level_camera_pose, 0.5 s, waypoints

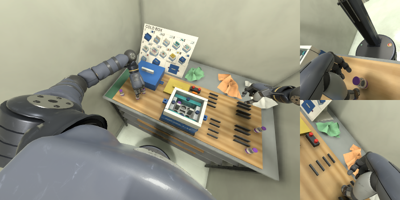R 504 484 288, 0 100 0, 11 0 99, 15, tips 15 25 124, 16 68 126, 7 43 74, -10 40 66, -22 39 60. L -90 588 401, 0 100 0, -32 0 95, 27, tips 15 -18 124, 15 -76 125, 6 -43 74, -10 -40 66, -21 -39 60. Base. Camera 685, 0 87 50, 100 0 0
R626621322500600500511500599015t500500500i500500500m500500500r500500500l500500500 L477647350500600500468500595027t500500500i500500500m500500500r500500500l500500500 B500500500

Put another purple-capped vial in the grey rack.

R626621322500600500511499599015 L478651350500600500468500595020t500495500i500504500m500500499
